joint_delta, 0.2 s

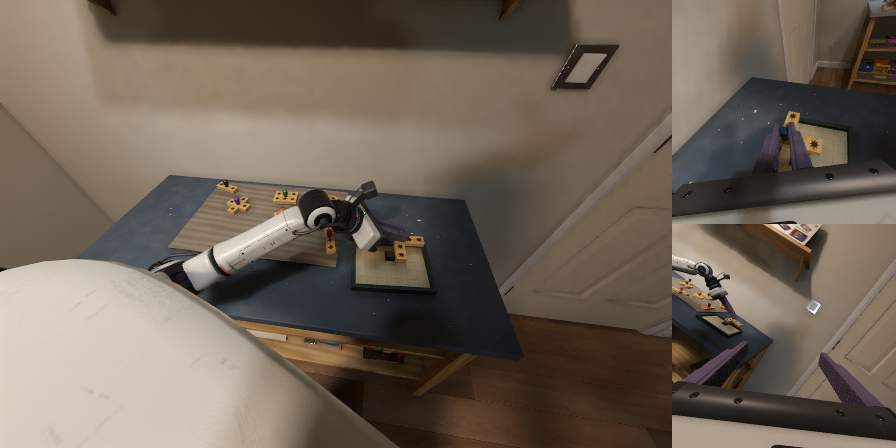R joints -37 22 66 121 -54 75 -87, 314 -398 243, 81 58 -7, 56 -72 40, 128. L joints 20 35 -28 110 -136 54 -2, 568 123 78, 65 -50 -57, -61 -79 -1, 16. Torso joints 355. Base. Head 33 46. Camera 138 43 526, 59 38 -71, 54 -84 0

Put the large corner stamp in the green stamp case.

R500500500500500500500500 L490484488478482475491484 B500500500
